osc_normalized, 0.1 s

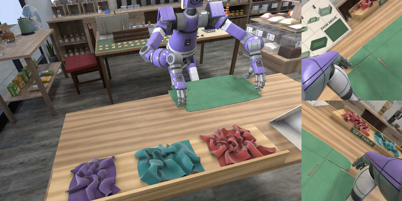R 642 -237 46, -7 0 -100, 100 0 -7, 96, tips 15 -12 123, 21 106 124, 4 106 125, -12 106 122. L 598 247 43, -7 0 -100, -100 4 7, 96, tips 15 12 123, 21 -104 125, 4 -106 125, -13 -107 122. Base. Camera 1519 -514 658, -82 9 -57, 16 98 -7

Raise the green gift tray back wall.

[0.035, 0.078, 0.013, 0.002, -0.009, -0.001, -1.00, 0.000, 0.000, 0.000, 0.000, 0.000, 0.000, 0.000, 0.000, 0.000, 0.000, 0.000, 0.000, -0.041, -0.097, -0.005, -0.005, -0.014, -0.065, -1.00, 0.000, 0.000, 0.000, 0.000, 0.000, 0.000, 0.000, 0.000, 0.000, 0.000, 0.000, 0.000, 0.000, 0.000, 0.000]
